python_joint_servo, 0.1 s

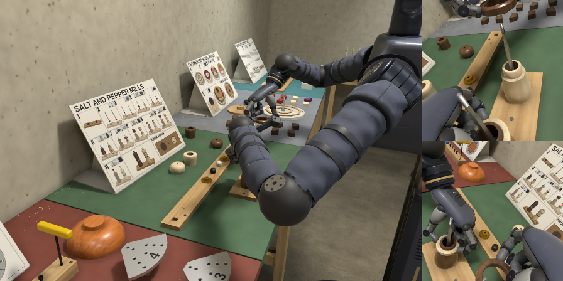R joints 57 45 -60 129 66 -69 42, 404 -36 186, -21 24 -95, 77 64 0, 28, tips 17 18 107, 16 77 107, 6 45 65, -10 42 57, -22 41 52. L joints 38 52 -58 121 71 -55 12, 396 90 74, -25 -21 -94, -64 77 0, 28, tips 17 -18 107, 16 -77 108, 7 -45 64, -10 -42 57, -22 -41 52. Torso joints 720. Base. Camera 120 1014 579, 38 -84 -39, -91 -41 2
right.servo_j([0.987, 0.777, -1.040, 2.254, 1.151, -1.199, 0.740])
right.gripper.move(0.028)
right.move_thumb(0.017, 0.018, 0.107)
right.move_index(0.016, 0.077, 0.107)
right.move_middle(0.006, 0.045, 0.065)
right.move_ring(-0.010, 0.042, 0.057)
right.move_little(-0.022, 0.041, 0.052)
left.servo_j([0.670, 0.910, -1.008, 2.112, 1.236, -0.966, 0.210])
left.gripper.move(0.028)
left.move_thumb(0.017, -0.018, 0.107)
left.move_index(0.016, -0.077, 0.108)
left.move_middle(0.007, -0.045, 0.064)
left.move_ring(-0.010, -0.042, 0.057)
left.move_little(-0.022, -0.041, 0.052)
torso.move(0.720)
base.move(0.000, 0.000, 0.000)

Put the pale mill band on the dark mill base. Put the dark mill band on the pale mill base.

right.servo_j([0.986, 0.743, -1.054, 2.254, 1.119, -1.209, 0.770])
right.gripper.move(0.013)
right.move_thumb(0.017, 0.022, 0.106)
right.move_index(0.017, 0.073, 0.107)
right.move_little(-0.021, 0.041, 0.052)
left.servo_j([0.670, 0.909, -1.008, 2.112, 1.235, -0.967, 0.211])
left.gripper.move(0.013)
left.move_thumb(0.017, -0.021, 0.106)
left.move_index(0.017, -0.072, 0.107)
left.move_ring(-0.010, -0.043, 0.057)
left.move_little(-0.021, -0.041, 0.052)
